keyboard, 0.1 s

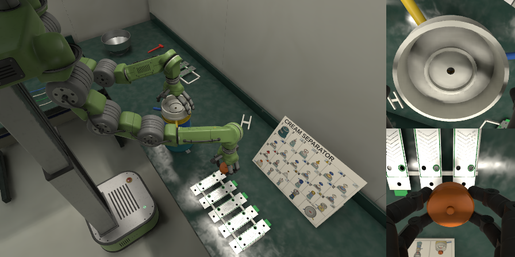R 130 1007 599, 0 100 0, -56 0 83, 43, tips 18 -30 146, 18 29 146, -18 29 146, -18 -29 146. L -105 854 861, 0 100 0, -86 0 51, 126, tips 19 88 138, 18 -88 137, -18 -88 137, -18 88 138. Base. Camera 1919, -2 77 64, 100 2 0

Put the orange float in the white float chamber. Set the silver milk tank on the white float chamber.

R> a3 r7 w4 x15 L> r8
